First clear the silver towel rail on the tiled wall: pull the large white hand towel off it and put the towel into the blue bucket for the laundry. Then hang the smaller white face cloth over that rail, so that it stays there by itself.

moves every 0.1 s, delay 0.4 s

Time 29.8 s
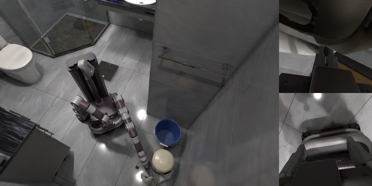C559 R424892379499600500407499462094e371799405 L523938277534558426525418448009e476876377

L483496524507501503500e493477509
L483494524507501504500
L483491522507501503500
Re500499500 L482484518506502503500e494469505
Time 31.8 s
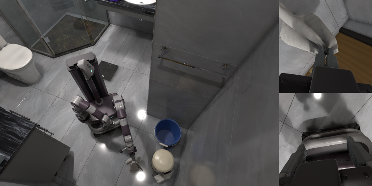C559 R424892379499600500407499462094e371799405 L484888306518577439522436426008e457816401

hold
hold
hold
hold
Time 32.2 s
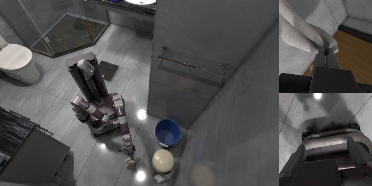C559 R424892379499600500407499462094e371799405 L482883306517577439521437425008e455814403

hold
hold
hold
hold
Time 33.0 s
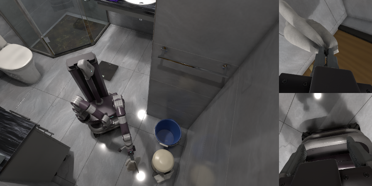C559 R424892379499600500407499462094e371799405 L483883306517577439521437426008e455814403

hold
hold
hold
hold
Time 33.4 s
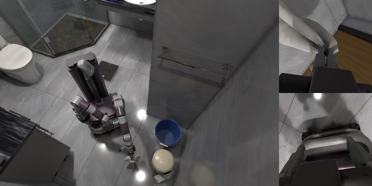C559 R424892379499600500407499462094e371799405 L483883306517577439521437426008e455814403

hold
hold
hold
hold
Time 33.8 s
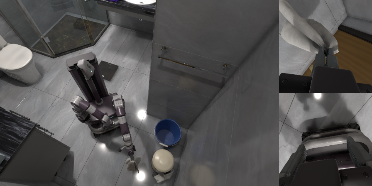C559 R424892379499600500407499462094e371799405 L483883306517577439521437426008e455814403

hold
hold
hold
hold
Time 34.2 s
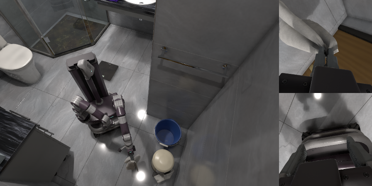C559 R424892379499600500407499462094e371799405 L483883306517577439521437426008e455814403

hold
hold
hold
hold
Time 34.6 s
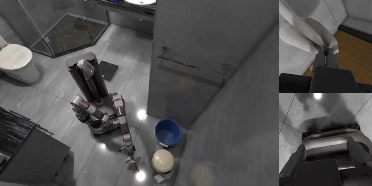C559 R424892379499600500407499462094e371799405 L483883306517577439521437426008e455814403

hold
hold
hold
hold
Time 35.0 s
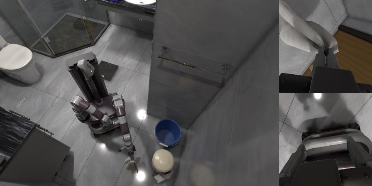C559 R424892379499600500407499462094e371799405 L483883306517577439521437426008e455814403

hold
hold
hold
hold
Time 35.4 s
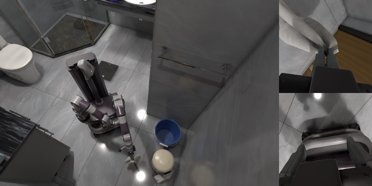C559 R424892379499600500407499462094e371799405 L483883306517577439521437426008e455814403

hold
hold
hold
hold
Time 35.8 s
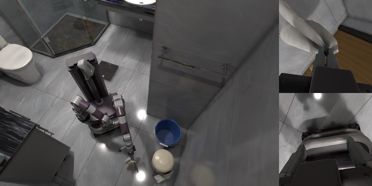C559 R424892379499600500407499462094e371799405 L483883306517577439521437426008e455814403

hold
hold
L529499474491497497500
L559498448484493494500
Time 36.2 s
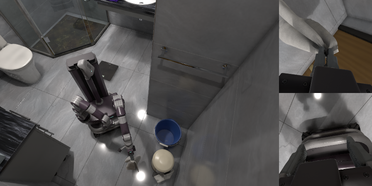C559 R424892379499600500407499462094e371799405 L483883306517577439521437426008e455814403

L569500441483492494500
L561498449485493494500
L529498476494497497500
L497497504503500501500
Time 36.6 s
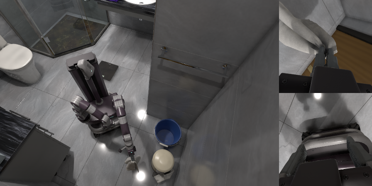C559 R424892379500600500407500462094e371799405 L487882301519574436521433429008e457816400

L481495517507501503500
L484499514507501502500
L511500490495499498500
L540500464482497493500
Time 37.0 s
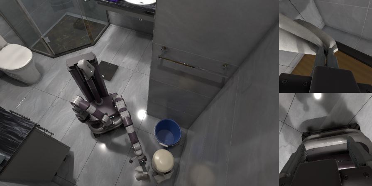C559 R424892379499600500407499462094e371799405 L510884282529562427523422442008e468834387

L552500454475496490500
L552498456472495488500
L536498471479496491500
L515498489489498495500
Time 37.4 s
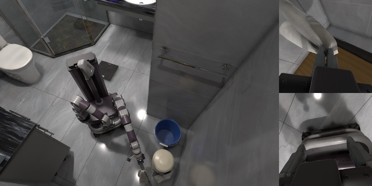C559 R424892379500600500407500462094e371799405 L507882284528565429523424439008e466832388

hold
hold
hold
L500499500
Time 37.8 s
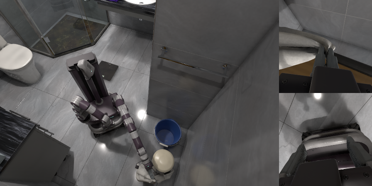C559 R424892379499600500407499462094e371799405 L527884267539536415515407467008e475857378

hold
hold
hold
hold
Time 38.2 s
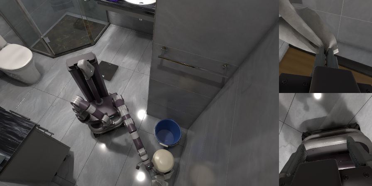C559 R424892379499600500407499462094e371799405 L528883266540532414513405471008e475858378

hold
hold
hold
hold
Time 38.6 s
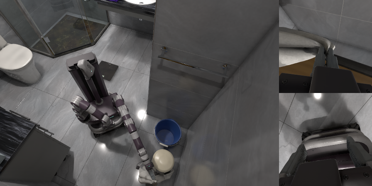C559 R424892379499600500407499462094e371799405 L528883266540532414513405471008e475858378

hold
hold
hold
hold
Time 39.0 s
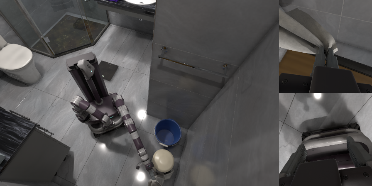C559 R424892379499600500407499462094e371799405 L528883266540532414513405471008e475858378

hold
hold
hold
hold
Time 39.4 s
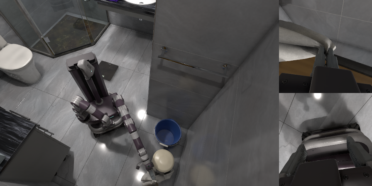C559 R424892379499600500407499462094e371799405 L528883266540532414513405471008e475858378

hold
hold
hold
hold
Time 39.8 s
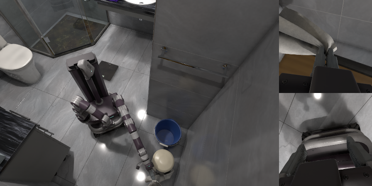C559 R424892379499600500407499462094e371799405 L528883266540532414513405471008e475858378

hold
hold
hold
hold
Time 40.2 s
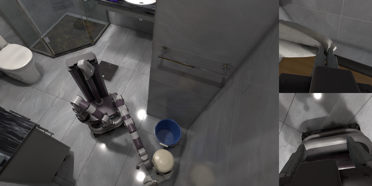C559 R424892379499600500407499462094e371799405 L528883266540532414513405471008e475858378

hold
hold
hold
hold
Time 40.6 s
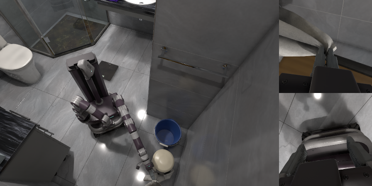C559 R424892379499600500407499462094e371799405 L528883266540532414513405471008e475858378

hold
hold
hold
hold
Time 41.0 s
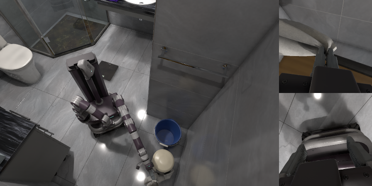C559 R424892379499600500407499462094e371799405 L528883266540532414513405471008e475858378

hold
hold
hold
hold
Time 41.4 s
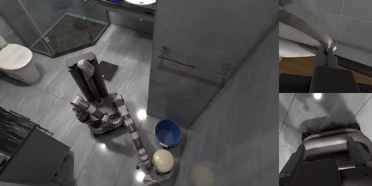C559 R424892379499600500407499462094e371799405 L528883266540532414513405471008e475858378

hold
hold
hold
hold
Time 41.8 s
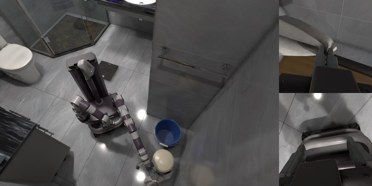C559 R424892379499600500407499462094e371799405 L528883266540532414513405471008e475858378

hold
hold
hold
hold
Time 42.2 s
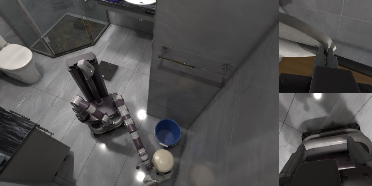C559 R424892379499600500407499462094e371799405 L528883266540532414513405471008e475858378

hold
hold
hold
hold
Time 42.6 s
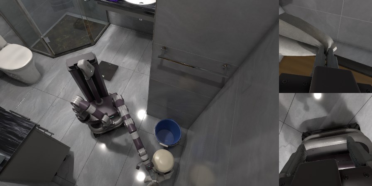C559 R424892379499600500407499462094e371799405 L528883266540532414513405471008e475858378

hold
hold
hold
hold
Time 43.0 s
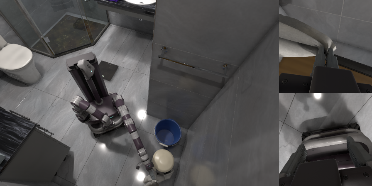C559 R424892379499600500407499462094e371799405 L528883266540532414513405471008e475858378

hold
hold
hold
hold
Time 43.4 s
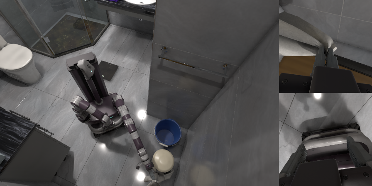C559 R424892379499600500407499462094e371799405 L528883266540532414513405471008e475858378

hold
hold
hold
hold
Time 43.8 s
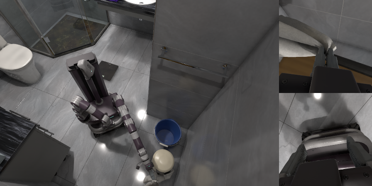C559 R424892379499600500407499462094e371799405 L528883266540532414513405471008e475858378

hold
hold
hold
hold
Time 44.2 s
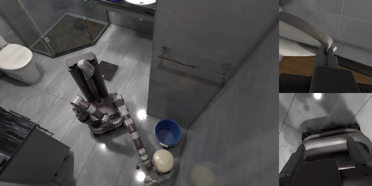C559 R424892379499600500407499462094e371799405 L528883266540532414513405471008e475858378

hold
hold
hold
hold
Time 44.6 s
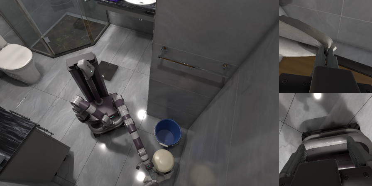C559 R424892379499600500407499462094e371799405 L528883266540532414513405471008e475858378

hold
hold
hold
hold
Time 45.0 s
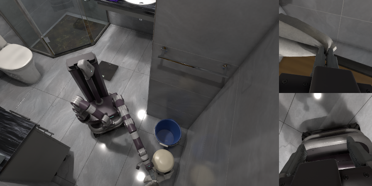C559 R424892379499600500407499462094e371799405 L528883266540532414513405471008e475858378

hold
hold
hold
hold
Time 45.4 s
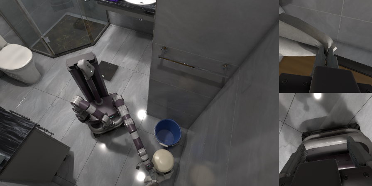C559 R424892379499600500407499462094e371799405 L528883266540532414513405471008e475858378

hold
hold
hold
hold
